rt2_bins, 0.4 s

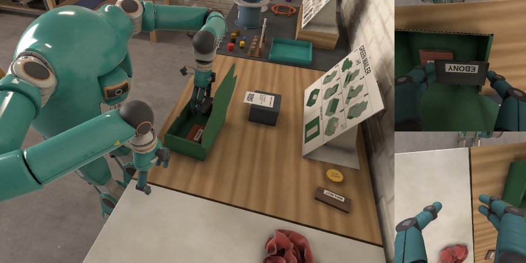R 415 -255 144, 0 14 -99, -3 99 14, 69, tips 0 -44 146, 12 42 147, -12 42 147. L 407 126 117, 0 0 -100, 2 100 0, 96, tips 0 59 145, 12 -54 147, -12 -54 147. Base. Camera 678 -629 742, -26 67 -70, 93 37 1

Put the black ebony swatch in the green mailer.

0 128 128 128 128 128 128 114 128 128 128 128 128 128 128 128 128 127 75 99 128 128 128 92 128 128 128 128 128 128 128 128 128 128 128 128
